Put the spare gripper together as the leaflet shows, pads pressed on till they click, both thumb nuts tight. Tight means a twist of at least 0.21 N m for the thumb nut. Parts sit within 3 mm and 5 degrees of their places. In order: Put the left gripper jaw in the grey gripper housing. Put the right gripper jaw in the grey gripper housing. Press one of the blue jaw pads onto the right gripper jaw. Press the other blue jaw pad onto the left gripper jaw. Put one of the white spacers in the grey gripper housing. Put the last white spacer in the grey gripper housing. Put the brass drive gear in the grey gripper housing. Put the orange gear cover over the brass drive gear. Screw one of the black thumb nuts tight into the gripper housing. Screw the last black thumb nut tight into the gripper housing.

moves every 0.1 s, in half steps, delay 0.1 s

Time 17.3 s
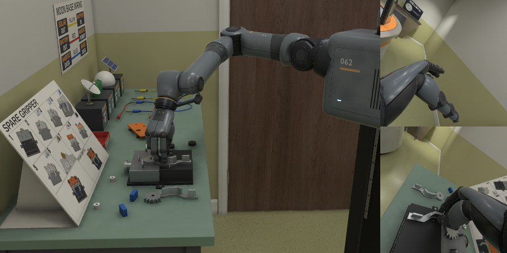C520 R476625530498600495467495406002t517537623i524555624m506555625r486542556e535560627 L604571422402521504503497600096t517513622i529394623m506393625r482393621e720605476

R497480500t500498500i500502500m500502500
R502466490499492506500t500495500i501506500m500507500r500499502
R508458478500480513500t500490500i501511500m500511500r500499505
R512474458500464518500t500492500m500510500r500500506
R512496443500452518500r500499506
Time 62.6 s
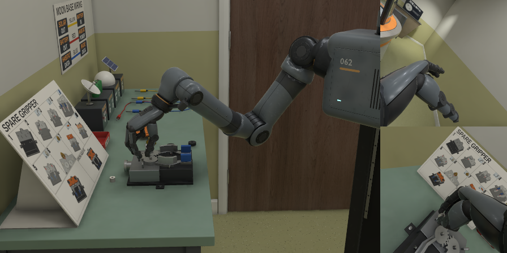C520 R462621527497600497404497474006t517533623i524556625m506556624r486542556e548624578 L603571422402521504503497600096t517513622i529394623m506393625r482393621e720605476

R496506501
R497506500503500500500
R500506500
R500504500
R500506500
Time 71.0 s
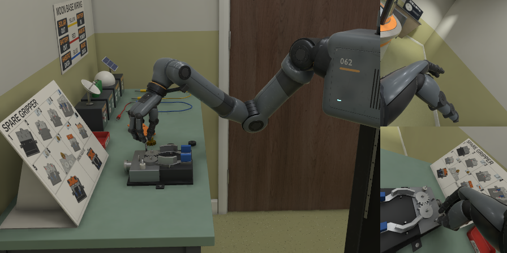C520 R461621556499600497425497434007t517535623i524557625m506559624r487542557e550620600 L603571422402522504503497600096t517513622i529394623m506393625r482393621e720605476

R503508500
R502504499
R500506500
R500508500
R500506500
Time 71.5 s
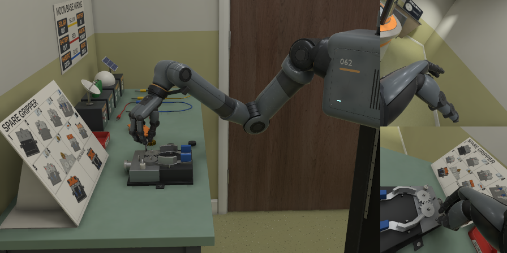C520 R462623556499600497425497434007t517535623i524557625m506559624r487542557e551622599 L603571422402521504503497600096t517513622i529394623m506393625r482393621e720605476

R500506500
hold
hold
hold
hold
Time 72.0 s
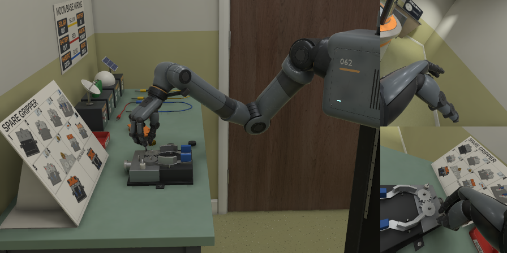C520 R462624556499600497425497434007t517535623i524557625m506559624r487542557e551622599 L603571422402522504503497600096t517513622i529394623m506393625r482393621e720605476

hold
R500498500
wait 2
R500500500498502501500
R500506500
R502514499
R502518499
R500518500
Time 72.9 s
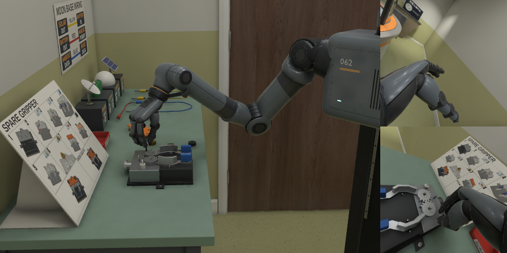C520 R462625556498600497424496435007t517535623i524557625m506559624r487542557e552623599 L603571422402521504503497600096t517513622i529394623m506393625r482393621e720605476

R500518500
R500518500
R500512500
R500506500
hold
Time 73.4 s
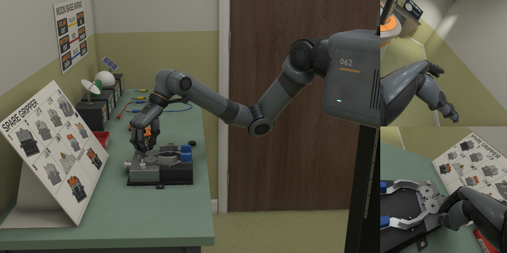C520 R462630556498600497424496435007t517535623i524557625m506559624r487542557e554624599 L603571422402522504503497600096t517513622i529394623m506393625r482393621e720605476

hold
Rt501507498i500495498m500497499r500501499
R500500500t500502500i500498500m500499500r500501500
R500498500t500499500i500501500m500501500r500499500
R500494500t500499500i500501500m500501500r500499501
R500488500t500498500i500502500m500502500
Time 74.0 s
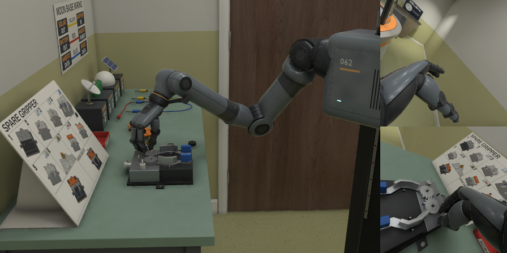C520 R462629556498600497424496435008t516534624i524557625m506560625r486542557e554624599 L603571422402522504503497600096t517513622i529394623m506393625r482393621e720605476

R500478503500500503500t500498500i500503500m500503500
R500460513501496510500t500494500i501508500m500506500r500500501
R502448524501490520500t501492500i501510500m500508500r500499505
R504462546503480534500m500506500r500499505
R505484571507472543500r500499506
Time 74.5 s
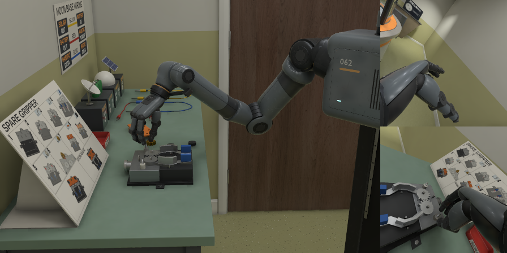C520 R462621559490599497427491432021t516528624i525565625m506566624r487541559e554623601 L603571422402522504503497600096t517513622i529394623m506393625r482393621e720605476

R502498592512464537500t500499500r500500505
R498504601517460520500r500500504
R493510604517460496500
R490516600516462476500
R489514587510466463500
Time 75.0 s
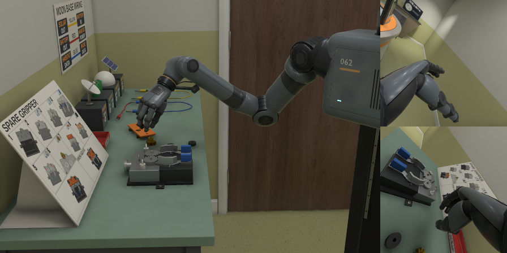C520 R461621586471596501459488410028t517525624i526569625m506569624r487541566e558615619 L603571422402521504503497600096t517513622i529394623m506393625r482393621e720605476

R491514570503472456500
R494526546499482464500
R496536527499492477500
R499526511
R500508503
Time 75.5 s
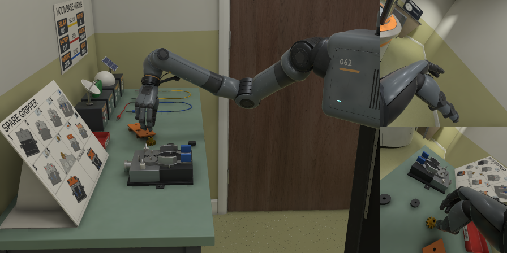C520 R460627599499600499475498403028t517525624i526569625m506569624r487541567e548605621 L603571422402522504503497600096t517513622i529394623m506393625r482393621e720605476

R501502502502500499500
hold
hold
R499510498501500502500
R500522500
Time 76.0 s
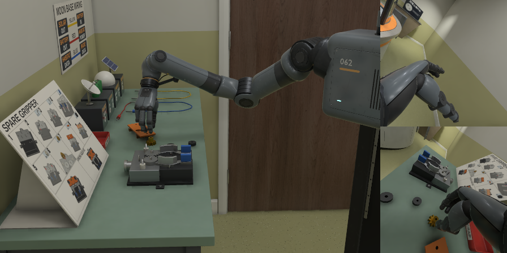C520 R460628599500600499475499403028t517525624i526569625m506569624r487541567e547605620 L603571422402522504503497600096t517513622i529394623m506393625r482393621e720605476

R502534499
R502540499498500501500
R500534500
R498524501
R500514500
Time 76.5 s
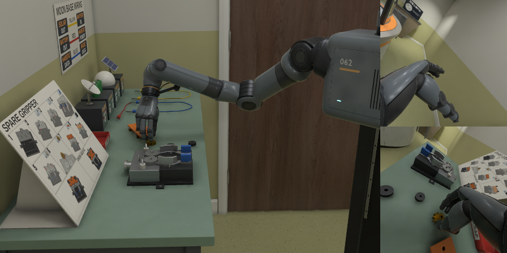C520 R460637599499600499475499403028t517525624i526569625m506569624r487541567e549608620 L603571422402522504503497600096t517513622i529394623m506393625r482393621e720605476

hold
hold
hold
Rt500506500i499494500m500495500
hold
Ri499494500m500495500
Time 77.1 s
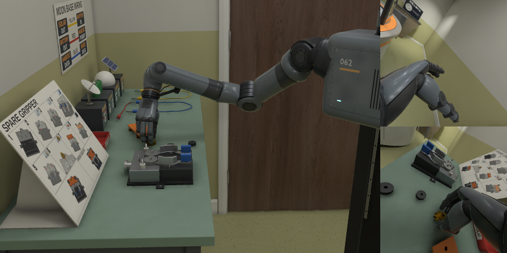C520 R460638599499600499475499403027t517525624i525568625m506568624r487541567e549608619 L603571422402522504503497600096t517513622i529394623m506393625r482393621e720605476

Rt500505500i499494500m500495500
Rt500505500i499494500m500495500
Rt500500499i499494500m500500499
Rt500500499i499493499m500500499
Rt501509498i500495498m500496498
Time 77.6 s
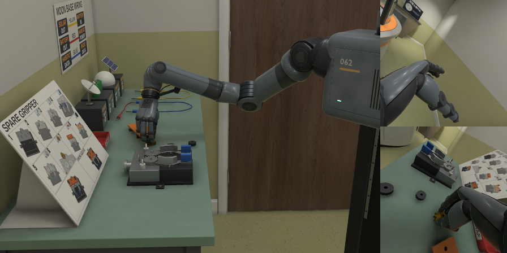C520 R460638599499600499475499403015t517530624i525559626m506563625r487541567e549608619 L603571422402521504503497600096t517513622i529394623m506393625r482393621e720605476

Rt501516496i499493497m500492498r500500497
Rt502522494i499492496m500490497
R500492500r500500497
R500476500t503515496m500494498r500500497
R499452483t502511497i499494498r500500497
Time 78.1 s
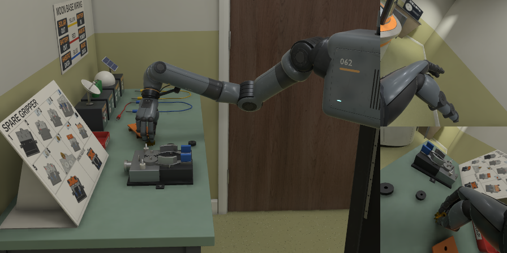C520 R460638599499600499475499403008t516534623i524557624m506560624r487541564e549608620 L603571422402522504503497600096t517513622i529394623m506393625r482393621e720605476

R497432456500502500500
R497432427500504500500t502513496r500500497e479498478
R497448403500504500500t502514495i499492497m500493497
R497462390497506500500t503516494i499491497m500492496r500501497
R496466389497506500500t503517494
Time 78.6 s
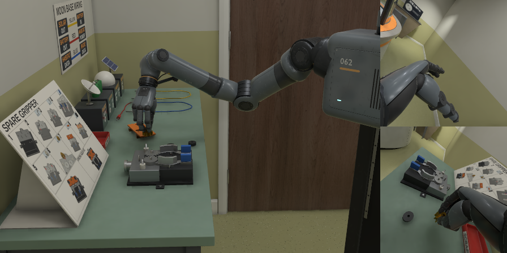C520 R460623585499600499473499404008t516534623i524557624m506560624r487541559e545607616 L603571422402522504503497600096t517513622i529394623m506393625r482393621e720605476

R494472387497506500500r500501498
R496482386498506501500r500501499
R496488386498506501500
R495492392497506500500
R497504409497504500500
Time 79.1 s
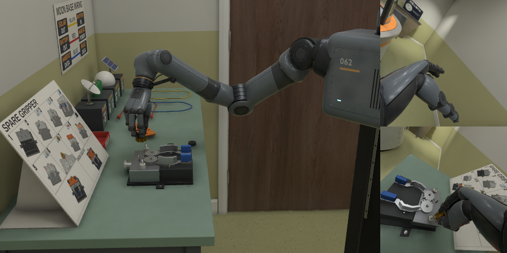C520 R458617554500600498467498406008t517534623i524557625m506560624r487542557e538608606 L603571422402522504503497600096t517513622i529394623m506393625r482393621e720605476

R499520436498504501500
R500522466
R500512487
hold
hold
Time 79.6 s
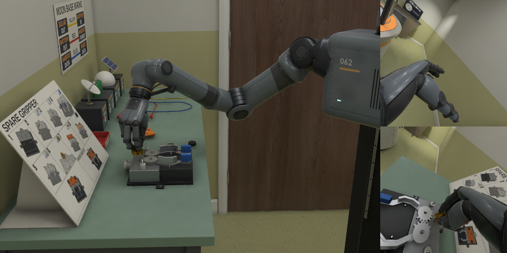C520 R457620539500600497465497406008t517534623i524557625m506560624r487542557e536609599 L603571422402522504503497600096t517513622i529394623m506393625r482393621e720605476

hold
R501500502499506498500
R501500502499514498500
R501500502500520500500
R504500502498522501500
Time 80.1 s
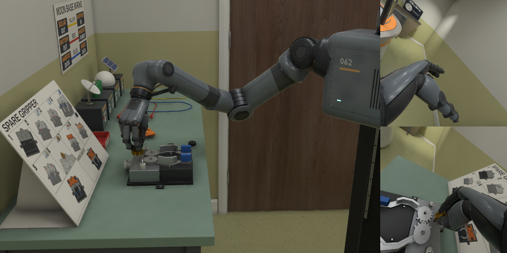C520 R457620539500600497456497410008t517534623i524557625m506560624r487542557e538610599 L603571422402522504503497600096t517513622i529394623m506393625r482393621e720605476

R504500502497520500500
R501500502499516498500
hold
hold
hold
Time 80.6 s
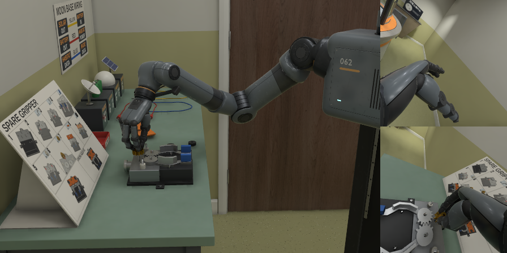C520 R458620539500600496446496416008t517534623i524557625m506560624r487542557e540612600 L603571422402522504503497600096t517513622i529394623m506393625r482393621e720605476

R502504499501502502500
R502508499
R502508499
R500504500
R500504500
R500506500
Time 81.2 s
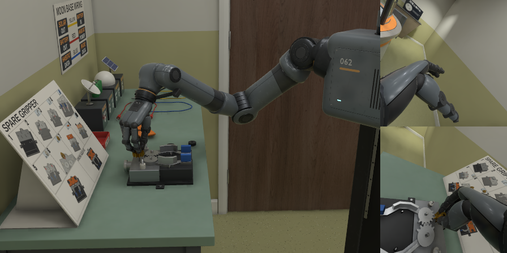C520 R458622539499600496446496416008t517534623i524557625m506560624r487542557e540613600 L603571422402522504503497600096t517513622i529394623m506393625r482393621e720605476

R500508500
R500508500
hold
hold
hold
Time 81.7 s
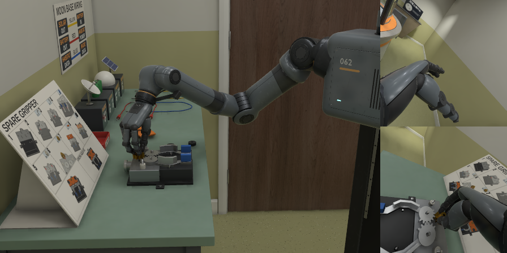C520 R458623539499600496446497416008t517534623i524557625m506560624r487542557e541613600 L603571422402522504503497600096t517513622i529394623m506393625r482393621e720605476

R499506498498498501500
R499512498
R499514498498498501500
R499514498
R499510498
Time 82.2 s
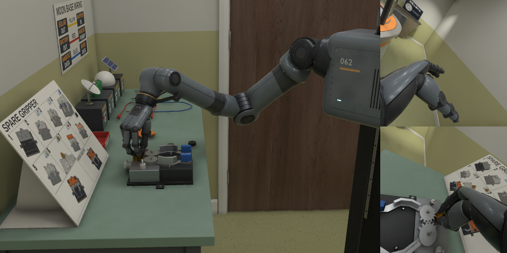C520 R458625539499600496447496415008t517534623i524557625m506560624r487542557e542614600 L603571422402521504503497600096t517513622i529394623m506393625r482393621e720605476

R499506498t501516494m500491496
hold
hold
Rt501509498i500496499m500496499
R499500498t501500500i500501500m500501500
